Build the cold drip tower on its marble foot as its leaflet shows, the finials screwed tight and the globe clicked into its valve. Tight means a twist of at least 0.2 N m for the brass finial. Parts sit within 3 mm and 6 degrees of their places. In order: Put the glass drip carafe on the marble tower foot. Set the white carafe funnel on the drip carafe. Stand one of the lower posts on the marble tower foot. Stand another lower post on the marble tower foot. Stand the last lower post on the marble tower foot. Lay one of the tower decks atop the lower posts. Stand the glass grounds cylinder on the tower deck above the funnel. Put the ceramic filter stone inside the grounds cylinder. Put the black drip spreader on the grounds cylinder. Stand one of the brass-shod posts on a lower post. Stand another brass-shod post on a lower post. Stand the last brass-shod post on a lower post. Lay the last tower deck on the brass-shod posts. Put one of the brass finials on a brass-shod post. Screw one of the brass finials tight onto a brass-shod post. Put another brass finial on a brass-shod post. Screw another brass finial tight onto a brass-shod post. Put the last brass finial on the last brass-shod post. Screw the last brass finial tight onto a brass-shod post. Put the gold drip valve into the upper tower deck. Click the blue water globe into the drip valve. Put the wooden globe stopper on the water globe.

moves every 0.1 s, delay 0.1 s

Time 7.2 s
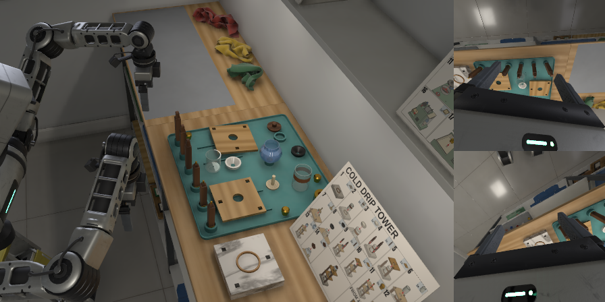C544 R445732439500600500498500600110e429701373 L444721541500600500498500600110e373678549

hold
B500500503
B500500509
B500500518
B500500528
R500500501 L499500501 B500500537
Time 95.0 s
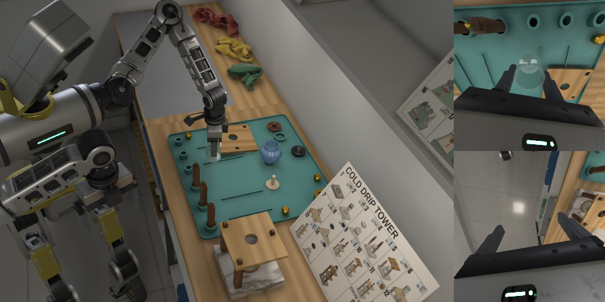C544 R439711417500600500578500563110e377681389 L496772539500600501496499600054e458673581

hold
hold
L501489497500501500500
L504477492500504500500
L511471480500507500500
L519472469500509500500
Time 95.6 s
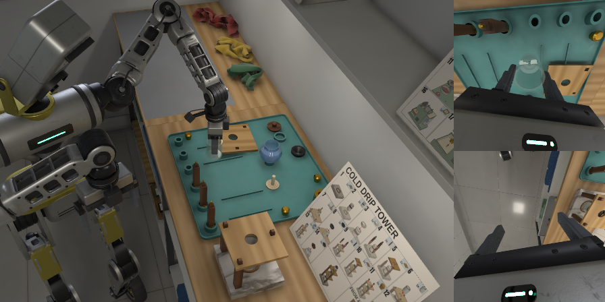C544 R439711417500600500578500563110e377681389 L498764535500600501501499600054e457672581

L524478460500510501500e529520493
L525484456500510501500e537527488
L525488455499511500500e539532483
L525490454499511499500
L523490453500510499500
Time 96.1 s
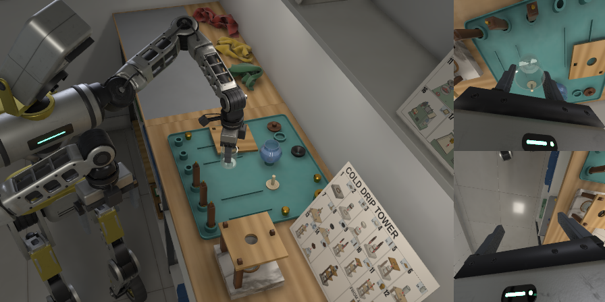C544 R439711417500600500578500563110e377681389 L511755512500600500521500598054e476687573

L521490452500510500500
L518490451500510500500
L516491450500511499500
L513491449500511499500
L510490448499510500500e520525444
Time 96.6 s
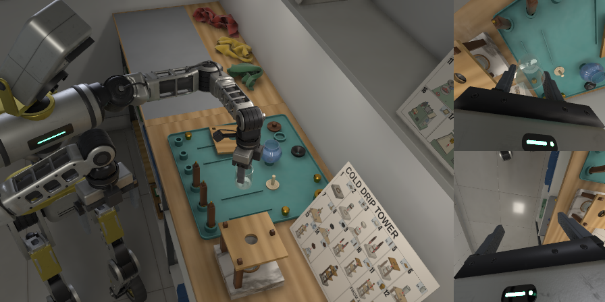C544 R439711417500600500578500563110e377681389 L521750482499600500542500591054e493713549

L507490447499510500500e516507448
L505490447500511499500e513494451
L503490447500511499500e510487452
L502491447499511500500e506486453
L502492448499510500500e502486453
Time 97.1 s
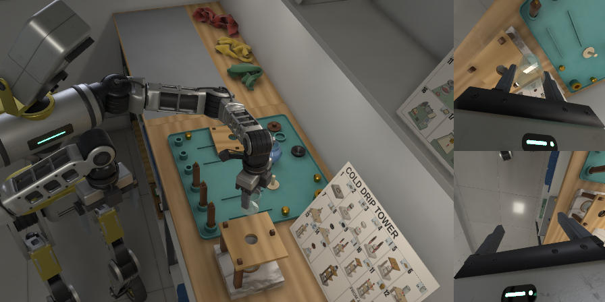C544 R439711417500600500578500563110e377681389 L523744453499600500559500581054e499711521

L502495451500510499500
L502504465500508499500
L501513482499505500500
L501512494499502500500
hold
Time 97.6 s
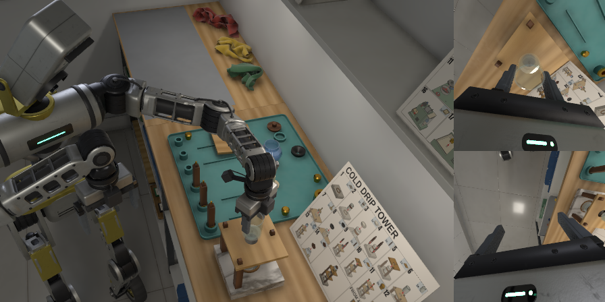C544 R439711417500600500578500563110e377681389 L524747440500600500567500574054e498709506

hold
hold
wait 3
L499500501
hold
hold
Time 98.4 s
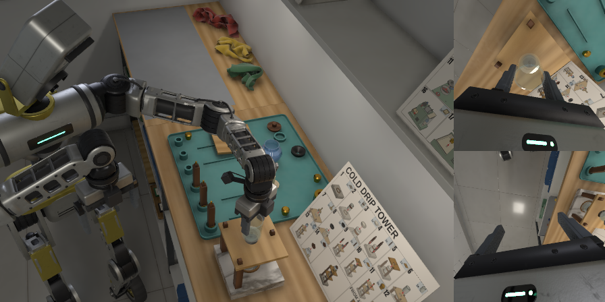C544 R439711417500600500578500563110e377681389 L523747441500600500567500574054e498710506

hold
L500501500
L501503499500501500500
L501505499
L500505500
L500504500
L500504500
